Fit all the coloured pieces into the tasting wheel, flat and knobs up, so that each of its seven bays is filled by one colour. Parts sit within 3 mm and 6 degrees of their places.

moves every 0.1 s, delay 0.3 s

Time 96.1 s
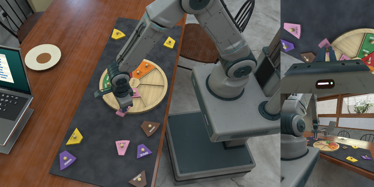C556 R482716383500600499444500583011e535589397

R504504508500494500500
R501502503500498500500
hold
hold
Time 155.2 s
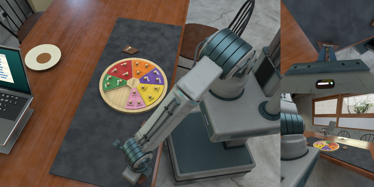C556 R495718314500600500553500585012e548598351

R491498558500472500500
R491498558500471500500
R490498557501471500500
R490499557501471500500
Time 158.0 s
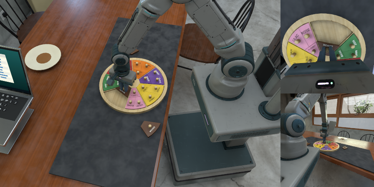C556 R479725411500600500410500543012e529594412

R501501501500500500515
R502501501500500500512
hold
hold
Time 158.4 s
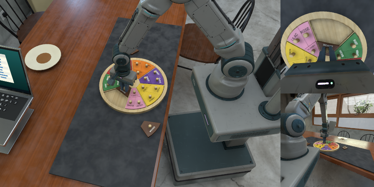C556 R480726412500600500410500543012e529595413

R499498500
R499489500
R500480501500501500500
R501482508500506500500
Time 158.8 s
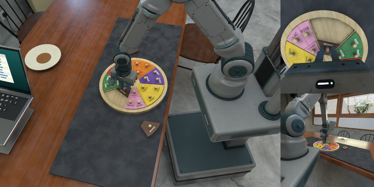C556 R480726412500600500410500543024e529594413

R501489516500512500508
R501493528500520500500
R503494537500527500513
R503496545500533500500
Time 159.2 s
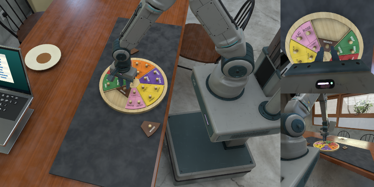C556 R480719414500600500412500548024e533591413

R503498550500537499508
R503499552500538499500
R504500551500538500500
R504500551500538500500
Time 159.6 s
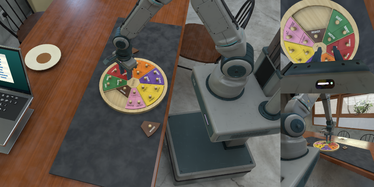C556 R481717431500600500441500581046e534591418

R503501551500538500500
R503502551501537500500
R504502550501537500500
R504505545500533500500
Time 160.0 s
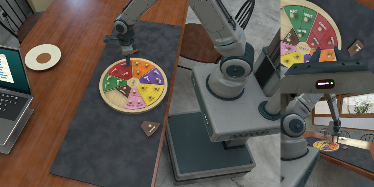C556 R482717453500600499495501600046e533594425

R503508538500528500500
R502511528500520500500
R500512517501512500500
R500509508501506500500
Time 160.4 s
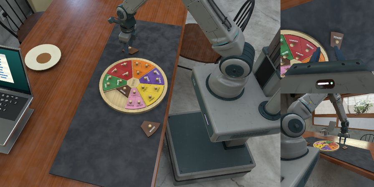C556 R484719474500600500546500589046e529600432

R500503502
hold
hold
R500508499
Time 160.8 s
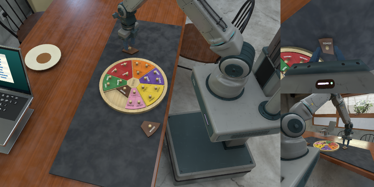C556 R484723480500600500561500579046e526603434

R501514498
R501513499
R500507499500500500460
R500503499500500500460
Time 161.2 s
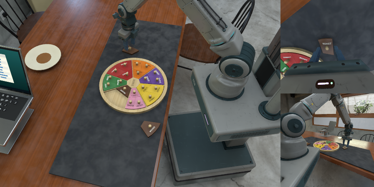C556 R484726480500600500560500580046e525605435

R500501500500500500460
R500500500500500500484
R500498500
R500489500
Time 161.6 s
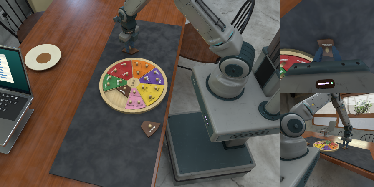C556 R484728480500600500560500580012e525606435

R500480499500499500500
R499477491500494500500
R497479480500488500500
R496483466500480500500
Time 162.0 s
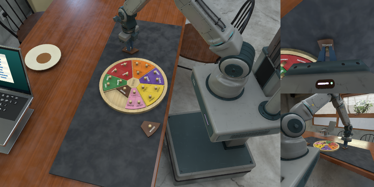C556 R484725480500600500560500580012e526603434

R494487455500473500500
R493492446500467500500
R493496439500463500500
R493498437499462499500
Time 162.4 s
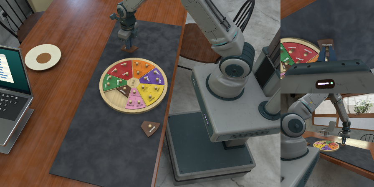C556 R483716469500600500540500592012e531596427

R493499438499463499500
R493500438500463500500
R493500437500462501500
R492501437499462500500
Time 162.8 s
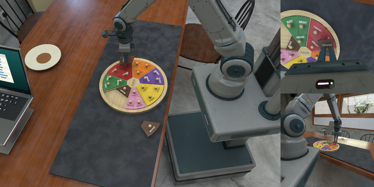C556 R480715443500600500486500599012e534591418

R492503439499463500500
R494504445500467500500
R496505454500472500500
R496506467499480500500
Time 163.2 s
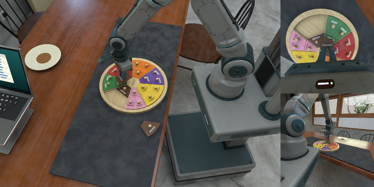C556 R477715416500600500434500575012e533590410

R497506480499487500500
R499504490
hold
R500500500500500500500
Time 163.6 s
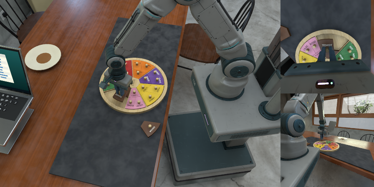C556 R475718398500600500411500546012e530592406

hold
R500501500500500501500
R501506502496500504500
R501511503492499507500
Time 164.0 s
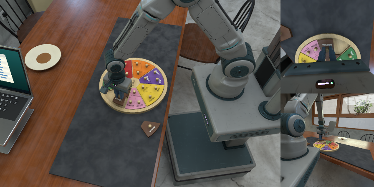C556 R475718396500600500410500543012e530593405

R501512503494499506500
R501511501
R502507501
R503503503
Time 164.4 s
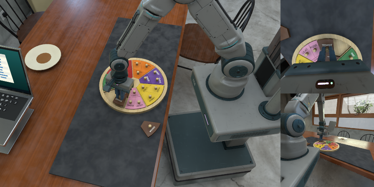C556 R475722397493599492409497542012e530593411

R503504501504500496500
R502507498508500492500
R501506498507501494500
R501502500503500498514
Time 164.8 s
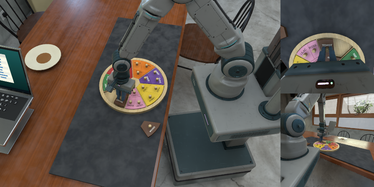C556 R476725397496600496409498542012e528594410

R501500500500500500512
hold
hold
R500498500
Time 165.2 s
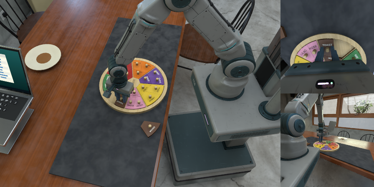C556 R476726397500600500409500542024e526596405

R500489500
R501481499
R505482495
R511489489500500499508
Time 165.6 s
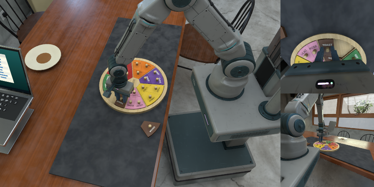C556 R476723397500600500409500542024e527595405

R518493479
R525494472500501500510
R531496467
R534498464500501500508
